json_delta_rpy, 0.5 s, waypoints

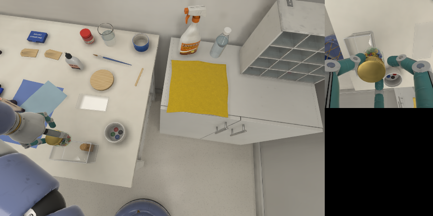R 716 -247 174, 0 -1 -100, 17 -99 1, 50, tips 0 -36 147, 22 13 144, -31 19 147. Camera 426 -494 710, 24 -21 -95, -60 -80 2

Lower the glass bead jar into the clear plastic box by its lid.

{"arm": {"position": {"x": -33.2, "y": 25.1, "z": -4.0}, "rotation": {"roll": 0.2, "pitch": 0.1, "yaw": -21.6}, "grip": 0.24, "thumb": {"thumb_x": 0.0, "thumb_y": 7.7, "thumb_z": -1.8}, "index": {"index_x": -0.3, "index_y": -0.1, "index_z": -0.1}, "middle": {"middle_x": 7.2, "middle_y": -10.1, "middle_z": -3.0}}}
